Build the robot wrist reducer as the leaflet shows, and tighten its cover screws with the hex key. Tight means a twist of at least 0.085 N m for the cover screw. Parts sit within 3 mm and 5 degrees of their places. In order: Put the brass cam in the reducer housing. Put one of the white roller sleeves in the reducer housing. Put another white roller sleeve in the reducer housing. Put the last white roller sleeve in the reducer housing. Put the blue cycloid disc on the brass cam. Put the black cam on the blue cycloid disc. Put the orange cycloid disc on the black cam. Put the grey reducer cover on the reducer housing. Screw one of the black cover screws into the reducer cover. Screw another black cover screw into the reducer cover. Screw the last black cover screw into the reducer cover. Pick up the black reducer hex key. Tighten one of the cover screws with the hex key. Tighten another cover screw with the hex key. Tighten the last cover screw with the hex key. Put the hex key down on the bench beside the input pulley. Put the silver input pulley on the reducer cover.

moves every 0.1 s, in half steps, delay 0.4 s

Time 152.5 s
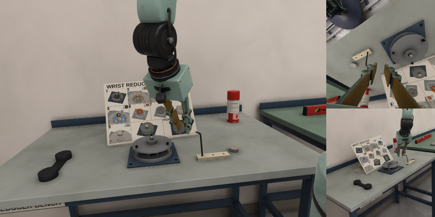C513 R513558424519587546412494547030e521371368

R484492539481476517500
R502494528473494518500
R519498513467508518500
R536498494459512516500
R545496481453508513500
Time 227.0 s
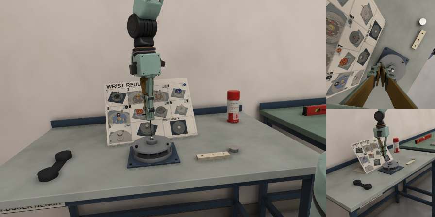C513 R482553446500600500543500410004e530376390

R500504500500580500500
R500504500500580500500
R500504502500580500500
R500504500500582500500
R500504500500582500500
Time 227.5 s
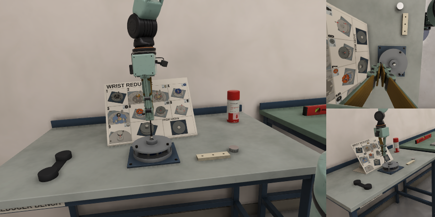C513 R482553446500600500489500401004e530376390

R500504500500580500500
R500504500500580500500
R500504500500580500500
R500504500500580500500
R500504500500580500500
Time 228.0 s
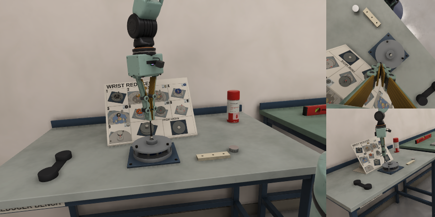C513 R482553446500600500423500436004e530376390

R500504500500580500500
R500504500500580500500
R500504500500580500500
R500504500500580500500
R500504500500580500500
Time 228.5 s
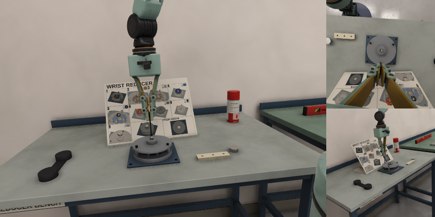C513 R482553446500600500400500506004e530376390

R500504500500580500500
R500504502500580500500
R500504502500580500500
R500504500500582500500
R500504500500580502500
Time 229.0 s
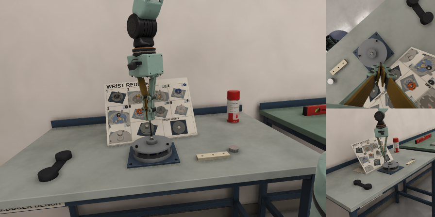C513 R482553446500600501432500573004e530376390

R500504500500580502500
R500504500500580500500
R498504500500580498500
R500504500500576500500
R500504500500548502500
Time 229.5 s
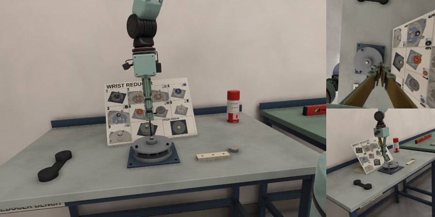C513 R482553446500600500501500600004e530376390

hold
hold
hold
R500498500500496500500
R500492500500488500500
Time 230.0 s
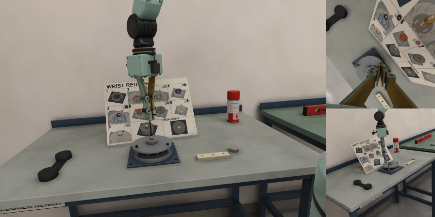C513 R482553446500600500562500578004e530376390

R500492500500462500500
R500496500500436500500
R500500500500424500500
R500500500500422500500
R500500500500422500500
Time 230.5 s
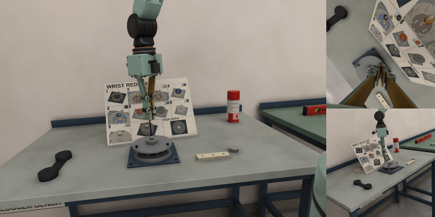C513 R482552446500600500560500580004e531376390

R500500500500422500500
R500500500500422500500
R500500500500422500500
R500500500500422500500
R500500500500422500500
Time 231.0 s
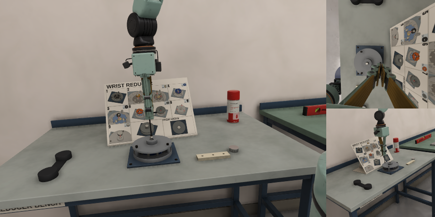C513 R482552446500600500495500600004e531376390

R500500500500422500500
R500500500500422500500
R500500500500422500500
R500500500500420500500
R500500500500422500500
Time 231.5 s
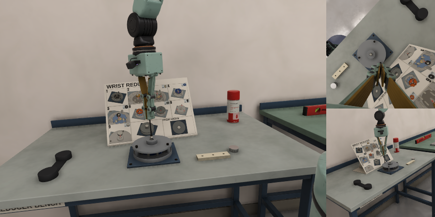C513 R482552446500600500428500570004e531376390

R500500500500422500500
R500500500500422498500
R500500500500422498500
R500500500500422500500
R500500500500420500500
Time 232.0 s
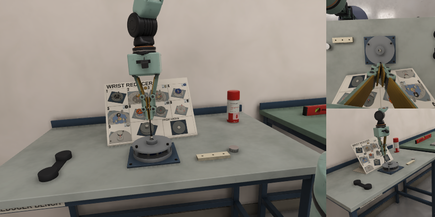C513 R482552446500600500400500501004e531376390

R500498500500420500500
R500500500500422500500
R500500500500422500500
R500500500500422500500
R500500500500422500500
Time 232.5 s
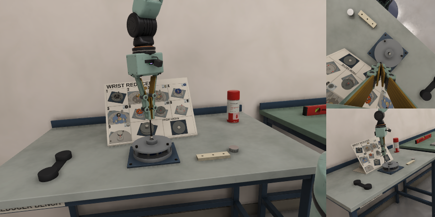C513 R482552446500600500426500432004e531376390

R500500500500422500500
R500500500500422500500
R500500500500426500500
R500504500500454500500
R500508500
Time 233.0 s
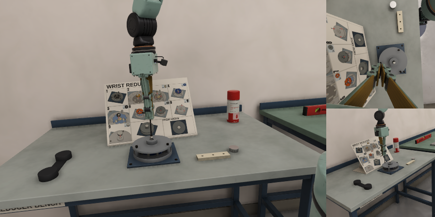C513 R482552446500600500493500400004e531376390

R500506500
R500502500500500500500
hold
hold
R500502500500532500500
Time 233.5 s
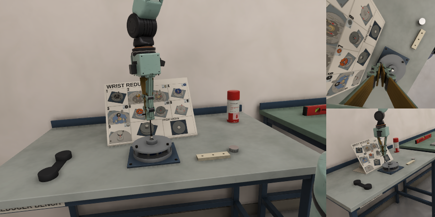C513 R482553446500600500542500409004e530376390

R500504500500566500500
R500504500500580500500
R500504500500580500500
R500504500500580502500
R500504500500580502500
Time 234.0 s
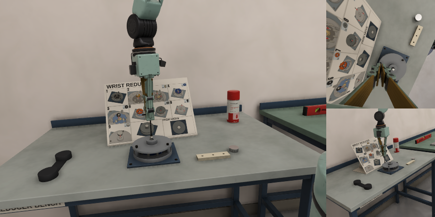C513 R482553446500600500526500403004e530376390

R500504500500580500500
R500504500500580500500
R500504500500580500500
R500504500500580500500
R500504500500580500500
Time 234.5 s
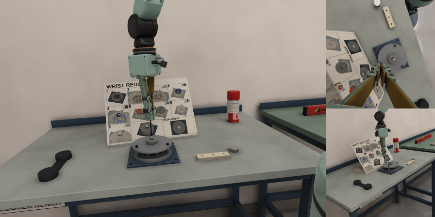C513 R482553446500600500452500412004e530376390

R500504500500580500500
R500504500500580500500
R500504500500578500500
R500504500500580500500
R500504500500580500500
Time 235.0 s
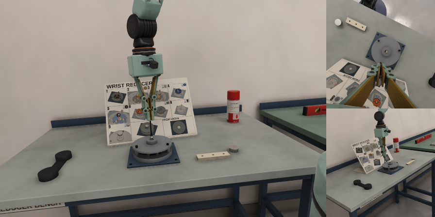C513 R482553446500600500405500469004e530376390

R500504500500580500500
R500504500500580500500
R500504500500580502500
R500504500500580502500
R500504500500580500500
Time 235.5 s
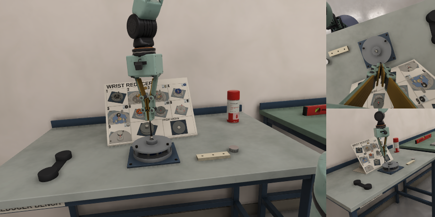C513 R482553446500600500410500543004e530376390

R500504500500580500500
R500504500500580500500
R500504500500580502500
R500504500500578500500
R500504500500580500500
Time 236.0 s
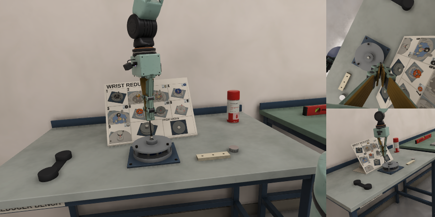C513 R482553446500600500464500593004e530376390

R500504500500580500500
R500504500500574502500
R500504500500546502500
R500504500500516500500
hold
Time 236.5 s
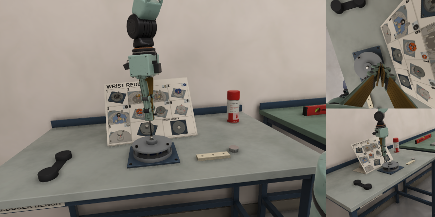C513 R482553446500600500538500593004e530377390

hold
R500498500500498500500
R500492500500488500500
R500492500500460500500
R500496500500434500500
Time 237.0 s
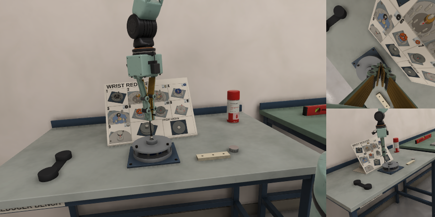C513 R482553446500600500562500579004e530377390

R500500500500422500500
R500500500500420500500
R500500500500420500500
R500500500500420500500
R500500500500420500500
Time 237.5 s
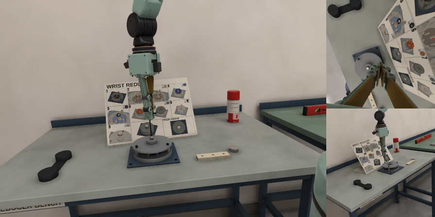C513 R482552446500600500530500595004e531376390

R500500500500420500500
R500500500500420500500
R500500500500418500500
R500500500500418500500
R500500500500420500500
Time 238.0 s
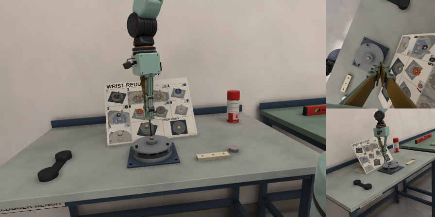C513 R482552446500600500455500589004e531376389

R500500500500420498500
R500500502500420498500
R500500500500420500500
R500500500500418500500
R500498500500418500500
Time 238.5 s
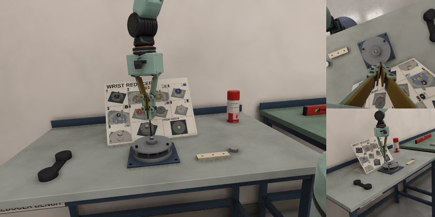C513 R482552446500600500405500533004e531376390

R500500500500420500500
R500500500500420500500
R500500500500420500500
R500500500500420500500
R500500500500420500500
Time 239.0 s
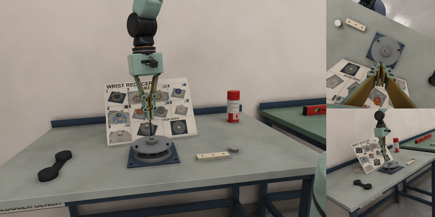C513 R482552446500600500410500457004e531376389

R500500500500418500500
R500500500500420500500
R500500500500420500500
R500500500500420500500
R500500500500418500500
